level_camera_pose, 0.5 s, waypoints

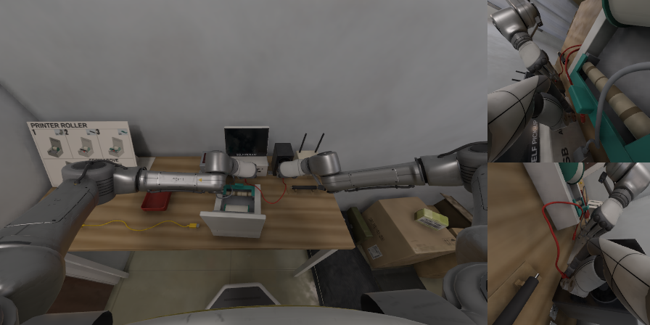R 182 626 478, -1 87 50, -100 0 -2, 0, tips 17 38 134, 17 59 135, 7 48 68, -11 46 60. L 14 620 468, 0 88 48, -100 0 1, 0, tips 18 -44 134, 19 -54 135, 7 -48 68, -11 -47 60. Base. Head -3 48. Camera 1521, 0 75 67, 100 0 0
R546657369499587550400500498000t500500500i500500500m500500500r500500500 L504655367500588548400500501000t500500500i500500500m500500500r500500500 B500500500 E500500

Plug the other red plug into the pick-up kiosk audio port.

R546656371499587550400500498000t503515495i503484493r500499500 Lt502480493i502520491
